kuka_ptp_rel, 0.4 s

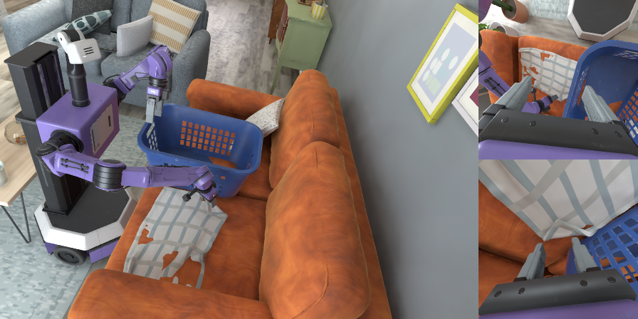R joints 112 26 54 73 -38 -63 -6, 656 -123 145, 19 28 -94, -82 57 0, 50. L joints 135 22 93 90 101 110 -139, 378 -35 466, 0 -31 -95, 0 95 -31, 94. Torso joints 400. Camera 713 -1031 1202, 3 76 -65, 98 13 18

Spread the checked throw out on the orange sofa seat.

R: PTP_REL {A1 -8.20, A2 -9.39, A3 -0.94, A4 -12.12, A5 1.08, A6 0.80, A7 -2.16}
R: GRIP(90.2)
L: PTP_REL {A1 0.04, A2 -0.02, A3 0.04, A4 0.04, A5 0.01, A6 -0.01, A7 0.07}
